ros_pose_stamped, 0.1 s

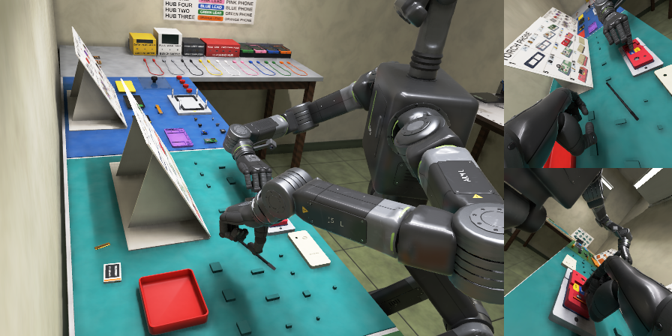R 320 43 35, -31 53 -79, -39 69 61, 0, tips 21 44 80, 17 48 125, 6 44 75, -10 40 66, -23 38 60. L 344 308 84, 0 0 -100, -72 69 0, 6, tips 18 -32 107, 18 -63 107, 6 -43 74, -10 -40 66, -21 -39 60. Base. Camera 306 993 634, 6 -88 -47, -99 -13 12
right_pose: {position: {x: 0.3198, y: 0.0430, z: 0.0353}, orientation: {x: 0.242, y: -0.915, z: -0.313, w: 0.085}}
right_gripper: {position: 0.0000}
right_thumb: {thumb_x: 0.0210, thumb_y: 0.0441, thumb_z: 0.0802}
right_index: {index_x: 0.0173, index_y: 0.0480, index_z: 0.1246}
right_middle: {middle_x: 0.0063, middle_y: 0.0438, middle_z: 0.0747}
right_ring: {ring_x: -0.0100, ring_y: 0.0400, ring_z: 0.0665}
right_little: {little_x: -0.0226, little_y: 0.0382, little_z: 0.0596}
left_pose: {position: {x: 0.3436, y: 0.3081, z: 0.0843}, orientation: {x: 0.394, y: -0.919, z: 0.002, w: 0.000}}
left_gripper: {position: 0.0065}
left_thumb: {thumb_x: 0.0177, thumb_y: -0.0316, thumb_z: 0.1067}
left_index: {index_x: 0.0179, index_y: -0.0627, index_z: 0.1075}
left_middle: {middle_x: 0.0064, middle_y: -0.0434, middle_z: 0.0744}
left_ring: {ring_x: -0.0096, ring_y: -0.0401, ring_z: 0.0657}
left_little: {little_x: -0.0211, little_y: -0.0392, little_z: 0.0596}
base: {forward: 0.0000, left: 0.0000, turn_left: 0.000}

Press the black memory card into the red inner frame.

right_pose: {position: {x: 0.3235, y: 0.0276, z: 0.0359}, orientation: {x: 0.242, y: -0.914, z: -0.314, w: 0.085}}
right_thumb: {thumb_x: 0.0212, thumb_y: 0.0446, thumb_z: 0.0804}
right_index: {index_x: 0.0169, index_y: 0.0483, index_z: 0.1249}
right_middle: {middle_x: 0.0062, middle_y: 0.0434, middle_z: 0.0748}
right_ring: {ring_x: -0.0102, ring_y: 0.0402, ring_z: 0.0667}
right_little: {little_x: -0.0226, little_y: 0.0382, little_z: 0.0595}
left_pose: {position: {x: 0.3436, y: 0.3076, z: 0.0845}, orientation: {x: 0.394, y: -0.919, z: 0.001, w: 0.000}}
left_gripper: {position: 0.0063}
left_thumb: {thumb_x: 0.0177, thumb_y: -0.0314, thumb_z: 0.1069}
left_index: {index_x: 0.0178, index_y: -0.0627, index_z: 0.1074}
left_little: {little_x: -0.0210, little_y: -0.0391, little_z: 0.0596}
base: {forward: 0.0001, left: -0.0001, turn_left: 0.001}
